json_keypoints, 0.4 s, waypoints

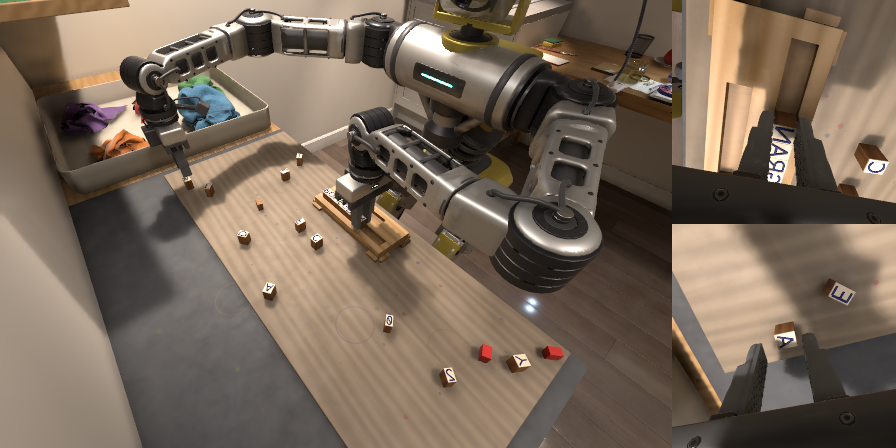R 551 -339 69, 0 0 -100, 3 100 0, 32. L 314 36 50, 0 0 -100, 100 2 0, 19. Base. Camera 640 348 513, -43 -53 -73, -78 62 2
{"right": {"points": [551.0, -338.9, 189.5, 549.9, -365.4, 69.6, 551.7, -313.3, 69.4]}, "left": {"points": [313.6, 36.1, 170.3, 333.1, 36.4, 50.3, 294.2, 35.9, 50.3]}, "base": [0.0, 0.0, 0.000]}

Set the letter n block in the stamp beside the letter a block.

{"right": {"points": [551.1, -339.1, 189.4, 549.9, -365.5, 69.5, 551.8, -313.5, 69.3]}, "left": {"points": [313.6, 34.8, 170.3, 340.6, 35.5, 50.3, 286.6, 34.6, 50.3]}, "base": [-0.1, 0.0, 0.000]}
